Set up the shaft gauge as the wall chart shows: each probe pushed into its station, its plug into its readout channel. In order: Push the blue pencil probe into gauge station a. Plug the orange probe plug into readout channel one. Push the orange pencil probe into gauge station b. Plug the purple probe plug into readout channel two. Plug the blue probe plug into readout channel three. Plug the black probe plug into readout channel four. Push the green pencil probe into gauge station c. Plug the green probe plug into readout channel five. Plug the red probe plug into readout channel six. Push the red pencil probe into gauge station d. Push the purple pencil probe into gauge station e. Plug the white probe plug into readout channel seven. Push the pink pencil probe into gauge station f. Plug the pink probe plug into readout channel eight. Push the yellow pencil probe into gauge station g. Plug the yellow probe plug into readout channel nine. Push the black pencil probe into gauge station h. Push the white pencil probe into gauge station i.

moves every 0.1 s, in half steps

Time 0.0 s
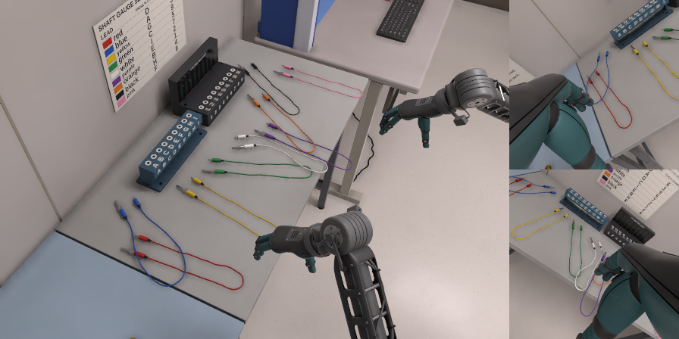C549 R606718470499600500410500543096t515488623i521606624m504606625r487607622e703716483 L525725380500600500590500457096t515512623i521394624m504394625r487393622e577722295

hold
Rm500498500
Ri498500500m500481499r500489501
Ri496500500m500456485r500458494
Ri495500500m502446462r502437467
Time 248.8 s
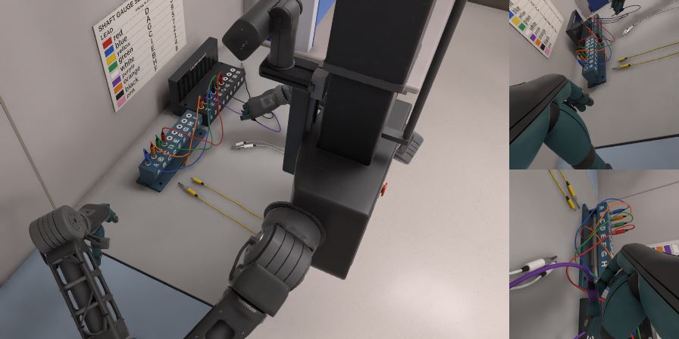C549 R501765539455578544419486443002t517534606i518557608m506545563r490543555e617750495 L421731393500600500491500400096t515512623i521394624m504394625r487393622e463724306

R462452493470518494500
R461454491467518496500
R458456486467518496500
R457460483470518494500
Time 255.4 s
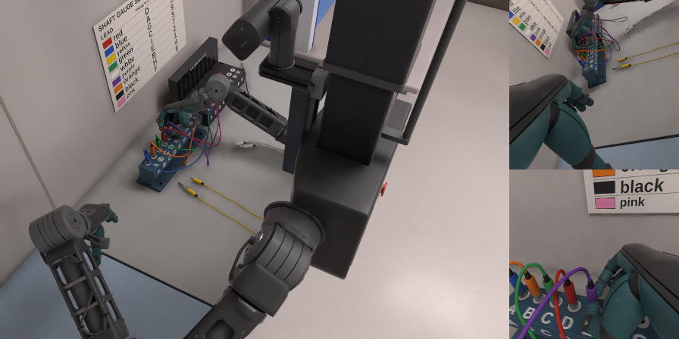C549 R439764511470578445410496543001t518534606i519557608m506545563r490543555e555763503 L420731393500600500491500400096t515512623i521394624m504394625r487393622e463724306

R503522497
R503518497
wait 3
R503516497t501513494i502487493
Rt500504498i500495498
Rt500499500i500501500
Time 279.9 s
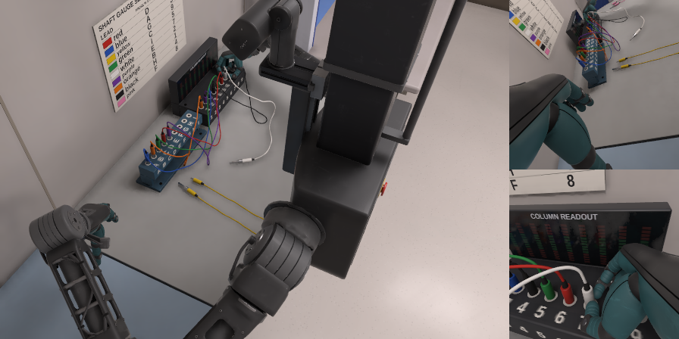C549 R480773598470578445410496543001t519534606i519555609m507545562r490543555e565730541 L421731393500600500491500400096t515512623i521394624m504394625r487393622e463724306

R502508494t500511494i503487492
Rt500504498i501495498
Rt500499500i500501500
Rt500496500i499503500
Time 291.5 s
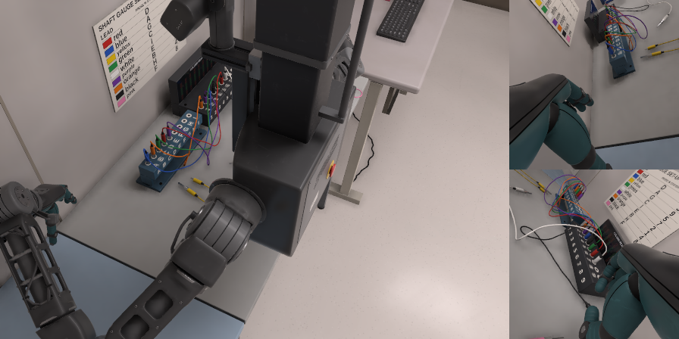C549 R536754621467594503420473447012t518528606i517566608m506544574r490540566e576722549 L392731406500600500491500400096t515512623i521394624m504394625r487393622e435724319

R513536511525476508500
R506540507525476508500
R500542504524476510500
R497544503524476510500
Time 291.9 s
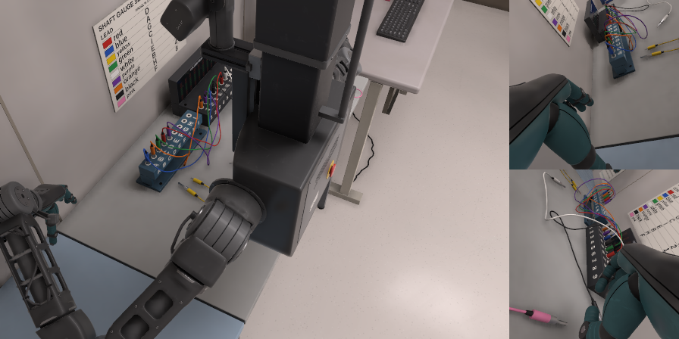C549 R538764624458589515435481427012t518528606i517566608m506544574r490540566e575723550 L392731406500600500491500400096t515512623i521394624m504394625r487393622e435724319

R496542500525476508500
R496542500525476508500e500504500
R497542501522476509500
R497536501520478508500
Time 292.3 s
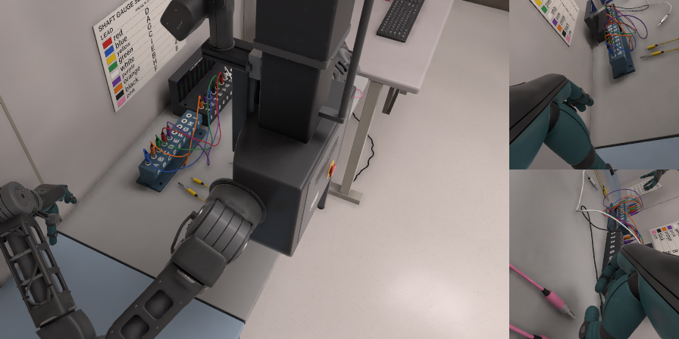C549 R537772624450584521448491415012t518528606i517566608m506544574r490540566e573724550 L392731406500600500491500400096t515512623i521394624m504394625r487393622e435724319

R497530501519482507500
R497526501515486506500
R498518499511490504500
R500508500
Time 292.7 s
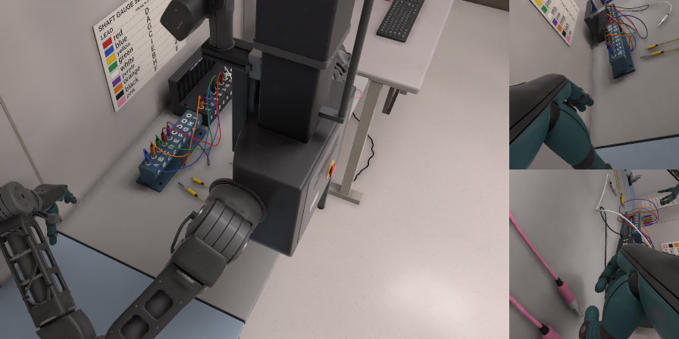C549 R536777624444579525459499409012t518528606i517566608m506544574r490540566e572725550 L392731406500600500491500400096t515512623i521394624m504394625r487393622e435724319

R500504500
R499500502
hold
R501502498
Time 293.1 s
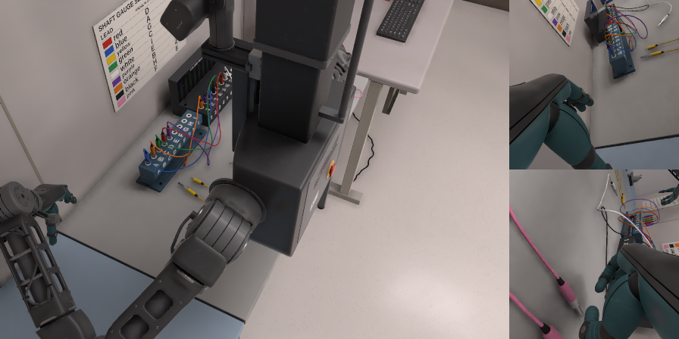C549 R536778625444579525459500409012t518528606i517566608m506544574r490540566e572726550 L392731406500600500491500400096t515512623i521394624m504394625r487393622e435724319

R504516495
R507530492500502500500
R505534493
R501534496
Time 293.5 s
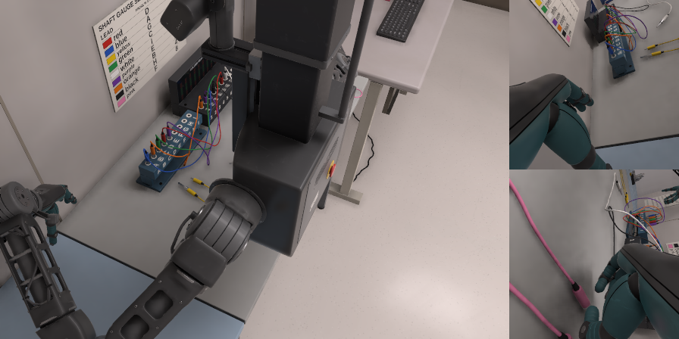C549 R537784623444579526458500409012t518528606i517566608m506544574r490540566e572727549 L392731406500600500491500400096t515512623i521394624m504394625r487393622e435724319

R500530500
R500522500
hold
R500504500
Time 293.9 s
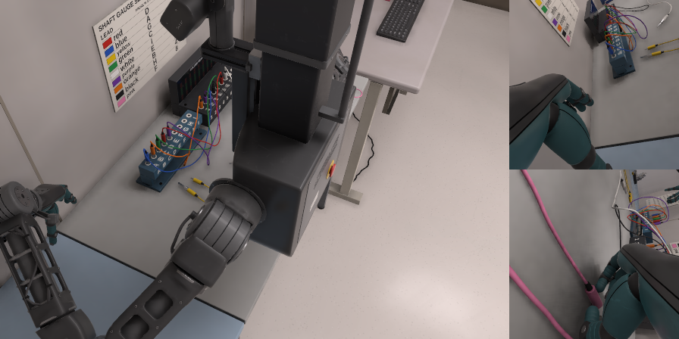C549 R537787623444579526458500409011t517528606i517566608m506544574r490540566e570728549 L392731406500600500491500400096t515512623i521394624m504394625r487393622e435724319

R500502500t500505500i500495500
hold
hold
Ri501495500
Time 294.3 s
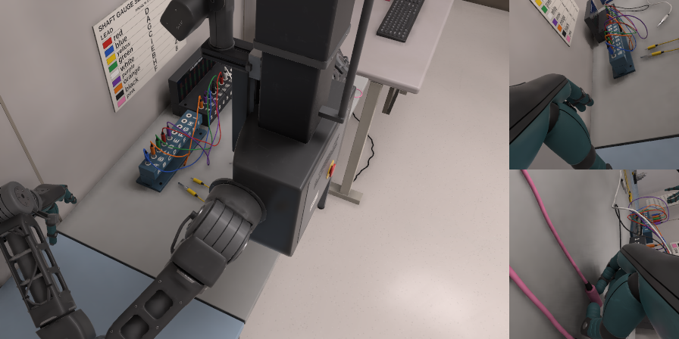C549 R537787623444579526458500409005t517533606i518562608m506544574r490540566e570728549 L392731406500600500491500400096t515512623i521394624m504394625r487393622e435724319

hold
Rt500502500i500495500
Rt500503500i500495500
Rt500500499i500499499
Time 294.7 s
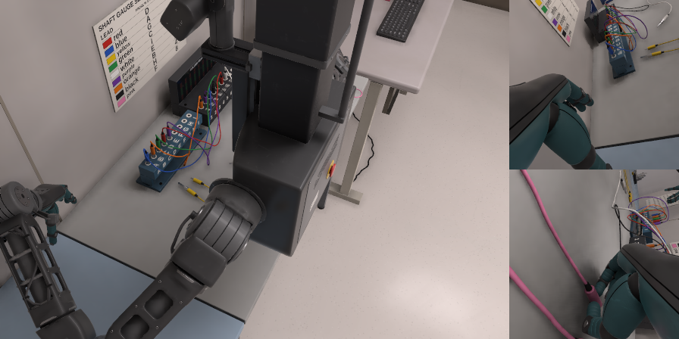C549 R537787623444579526458500409002t517534606i518558608m506544574r490540566e570728549 L392731406500600500491500400096t515512623i521394624m504394625r487393622e435724319

Rt501505497i501494497m500500498r500500498
Rt501510494i502490494m500500497r500500497
Rt501512494i502488494m500500497r500500497
R500500500t502513494i503487493m500500497r500500497
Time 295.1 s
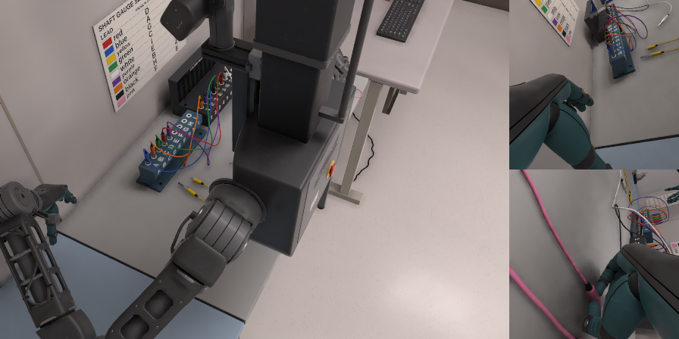C549 R537787623444579526458500409001t517534606i518558607m506544571r490540563e570728549 L392731406500600500491500400096t515512623i521394624m504394625r487393622e435724319

R497488501m500500497r500500497
R496472500m500500497r500500497
R491452496500502500500t501510495i502491495m500500497r500500497
R484442487496504499500t500506497i501494497m500500497r500501497
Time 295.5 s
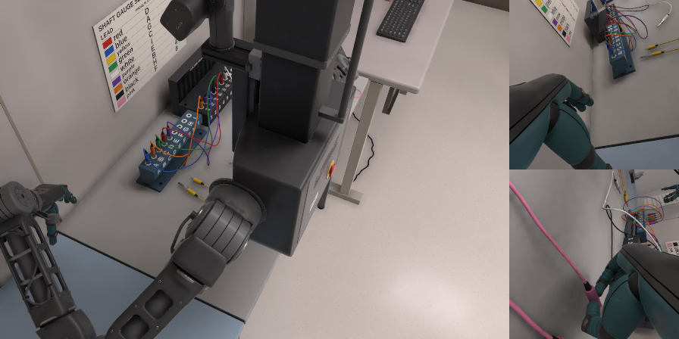C549 R535780623445579526457499410001t518534606i519558608m506544567r490541559e573728548 L392731406500600500491500400096t515512623i521394624m504394625r487393622e435724319

R475436471487510495500m500500497r500501497
R467432454478516491500m500500497
R465432447471520491500t500507497r500501498e537506472
R464432445471522491500t500508496i502492496m500501498e539494477
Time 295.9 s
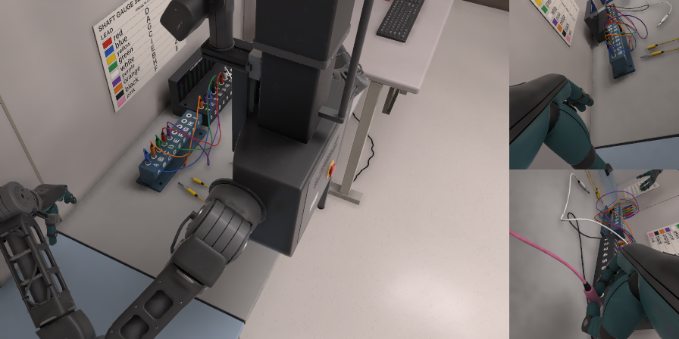C549 R529765612453586518445488417001t518534606i518558608m506544564r490542556e581731542 L392731406500600500491500400096t515512623i521394624m504394625r487393622e435724319

R462434444471522491500t500510495i502491495r500502499e530498480
R459440441471520491500t501511494i502490494
R454448437470520490500t501512493i502488493
R451456433470522490500t501513493i502487492
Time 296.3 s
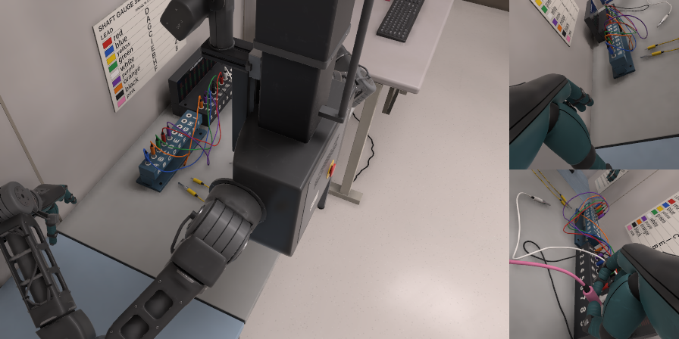C549 R521754600461592508433478429001t517535606i521557608m506545563r490544555e586732537 L392731406500600500491500400096t515512623i521394624m504394625r487393622e435724319

R448466432471522491500
R446476429471520491500t502514494i499486492e510514480
R445482427471520493500t503514493i501486491e512510481
R445484427471522493500
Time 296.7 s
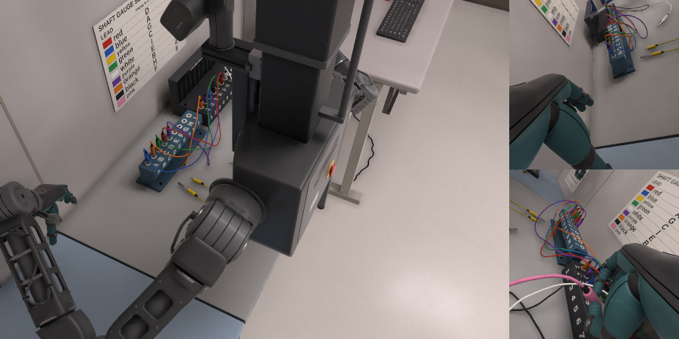C549 R508748582469595491420469449001t516535606i521558609m506545563r490544555e588735533 L392731406500600500491500400096t515512623i521394624m504394625r487393622e435724319

R445486427471522491500
R445486427470522490500
R445484428470522490500e495520485
R445484428471520491500e496516488
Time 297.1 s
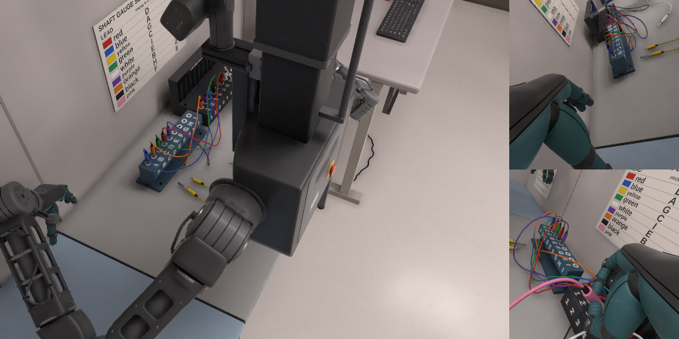C549 R496744565474593475411467470001t516535606i521558609m506545563r490544555e588738529 L392731406500600500491500400096t515512623i521394624m504394625r487393622e435724319

R445486427471520491500
R447486427471522491500t504513493i500485490
R447486427471522491500
R447486427471522491500
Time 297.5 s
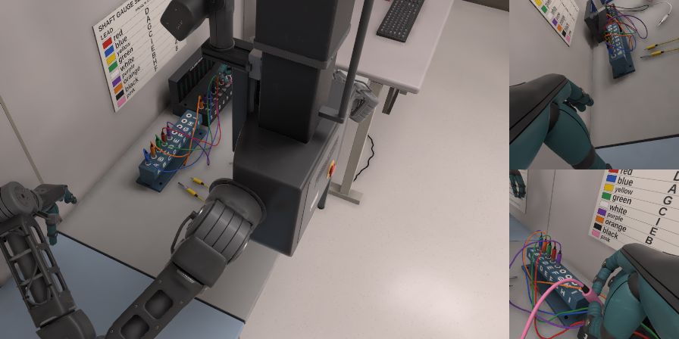C549 R485742551475589461406469489001t517535606i521557609m506545563r490544555e588739527 L392731406500600500491500400096t515512623i521394624m504394625r487393622e435724319

R447486427471522491500e500496504
R447486427471522491500e501492509
R447486427471522491500
R445486427471522491500
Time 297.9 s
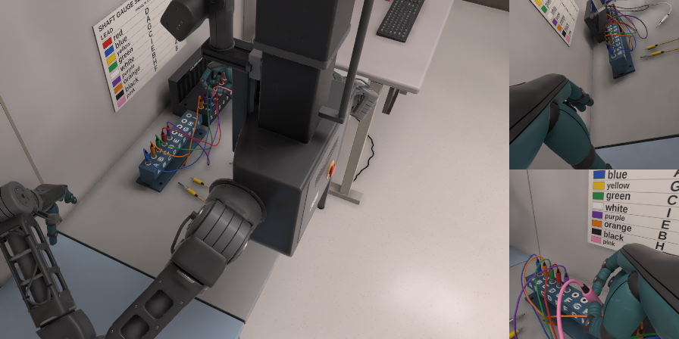C549 R472738532474579445403478514001t517535606i521557609m506545563r490544555e588738529 L392731406500600500491500400096t515512623i521394624m504394625r487393622e435724319

R445486428471522491500
R442488436471522491500
R430494453471522491500
R419500470471522491500t505514493
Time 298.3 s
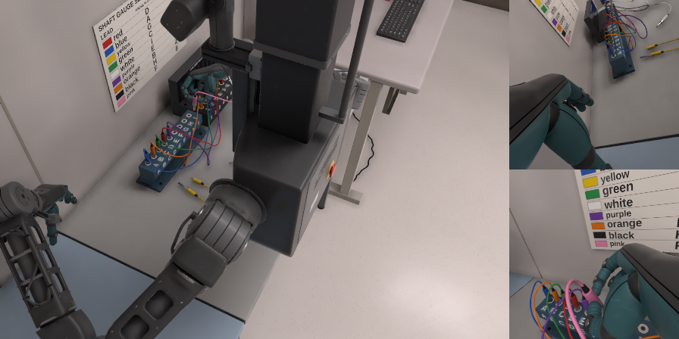C549 R457736519470568433406490532001t517535606i521557609m506545563r490544555e582735537 L393731406500600500491500400096t515512623i521394624m504394625r487393622e435724319

R414514494473520491500
R421530509478518491500e442488542
R447552505485512494500e464504516
R473566491
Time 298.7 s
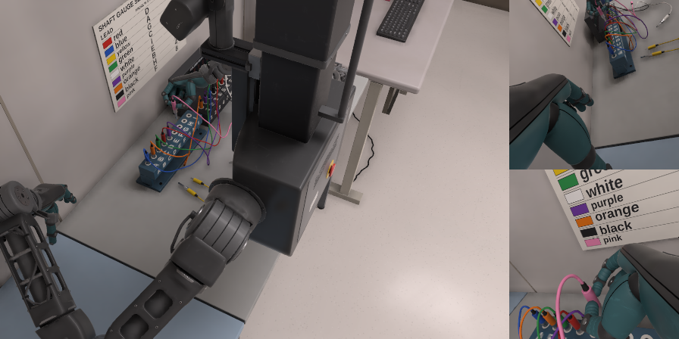C549 R443744518466560427409500542001t520534607i521557608m506545563r490544555e571733545 L392731406500600500491500400096t515512623i521394624m504394625r487393622e435724319

R491562486
R496544490
R499524497t501513493i500488492
Rt501509496i500492495
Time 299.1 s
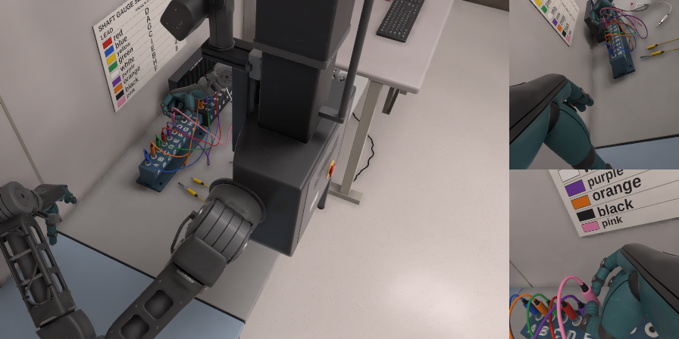C549 R442752516466560427410500543001t520534607i523556608m506545563r490544555e571737543 L392731406500600500491500400096t515512623i521394624m504394625r487393622e435724319

Rt500507497i498493496
Rt501507497
Ri499494496
hold
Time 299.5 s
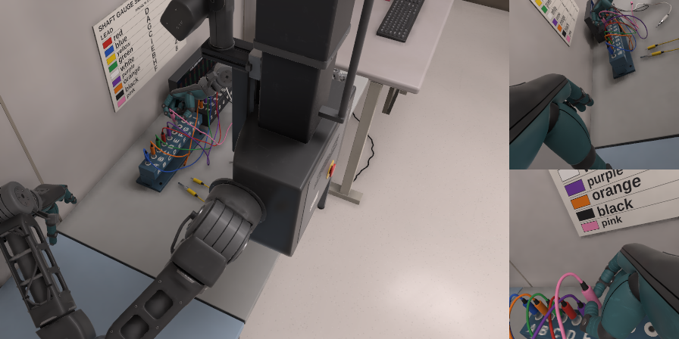C549 R442752516466560428410500543002t520534607i518557608m506545563r490544555e571737543 L392731406500600500491500400096t515512623i521394624m504394625r487393622e435724319

hold
hold
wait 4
R497504501496500505500
R494508504493500508500
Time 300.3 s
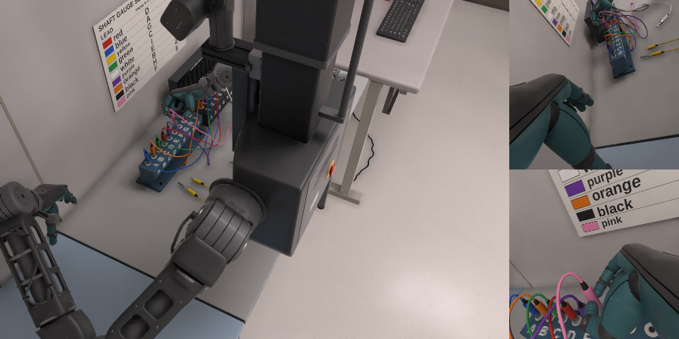C549 R442752517465559427410499543002t520534607i518557608m506545563r490544555e571738542 L392731406500600500491500400096t515512623i521394624m504394625r487393622e435724319

R496510505493500508500
R497510501496500505500
R500510500t499507496
R500508500
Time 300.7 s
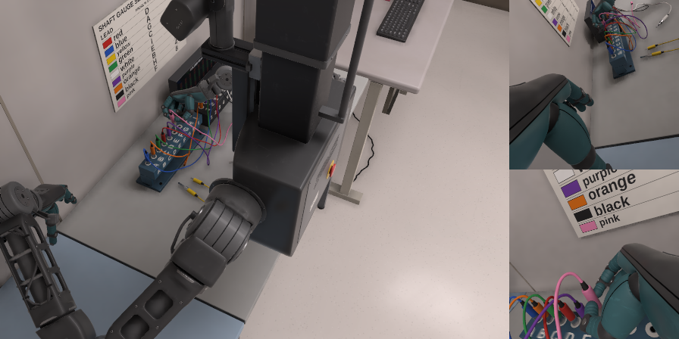C549 R441754517463555425410497543002t520534607i518557608m506545563r490544555e571740540 L392731406500600500491500400096t515512623i521394624m504394625r487393622e435724319

R500506500
R500506500
R500506500
R500508500t500508496
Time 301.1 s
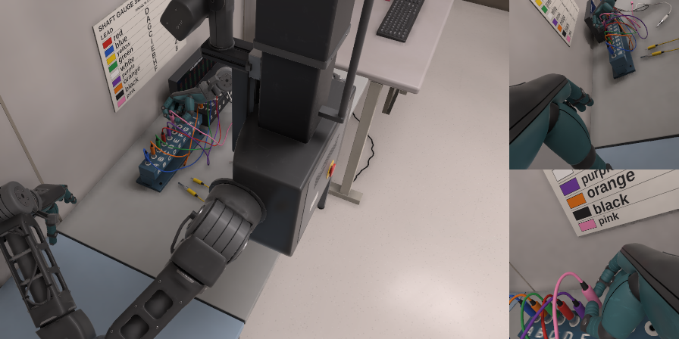C549 R441755517463555425410497543002t520534607i518557608m506545563r490544555e571740539 L392731406500600500491500400096t515512623i521394624m504394625r487393622e435724319

R502500501t500510495i502491495
R503498499t499510495
hold
hold
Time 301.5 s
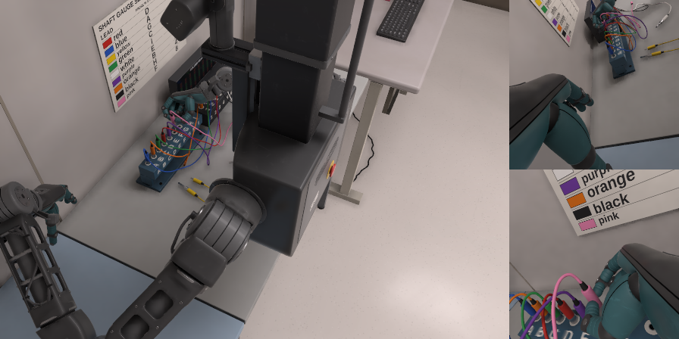C549 R441755517463555425410497543001t519534607i519557608m506545563r490544555e571740540 L392731406500600500491500400096t515512623i521394624m504394625r487393622e435724319

hold
hold
Rt500507497i501494497
hold
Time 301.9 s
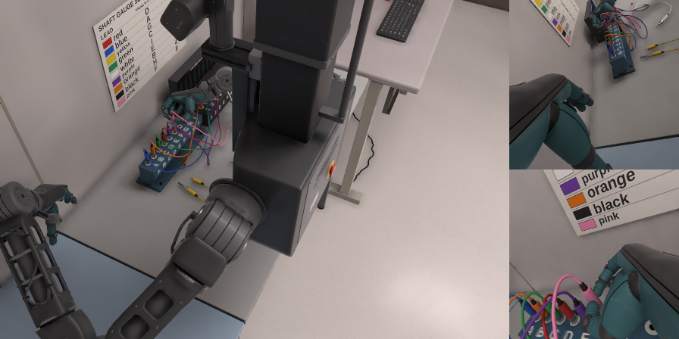C549 R441755517463555425410497543001t519534607i519557608m506545563r490544555e571740540 L392731406500600500491500400096t515512623i521394624m504394625r487393622e435724319

R500496500
R500496500499500504500
R497498501500500506500
R497502501500500506500
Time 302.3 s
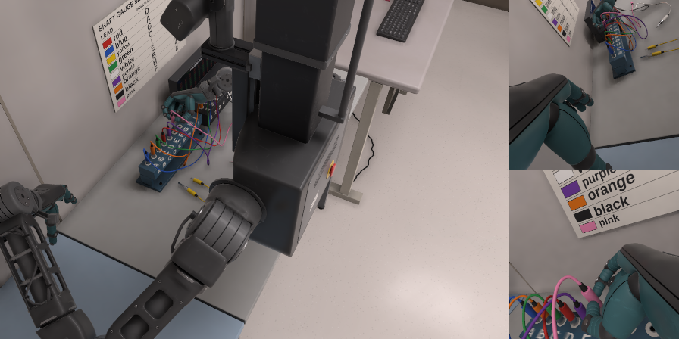C549 R441754517462554425410495543001t518534607i519557608m506545563r490544555e572741539 L392731406500600500491500400096t515512623i521394624m504394625r487393622e435724319

R498504499
hold
R500504500
R500506500
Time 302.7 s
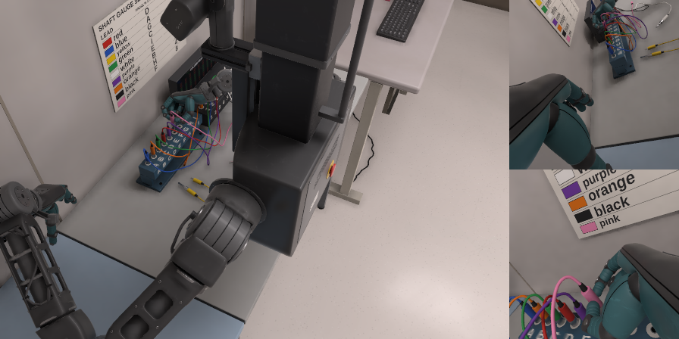C549 R441755517461553425410494543001t518534607i519557608m506545563r490544555e572742538 L392731406500600500491500400096t515512623i521394624m504394625r487393622e435724319

R500508500t500507496i500493496
R500500500t500509495i501491495
hold
hold
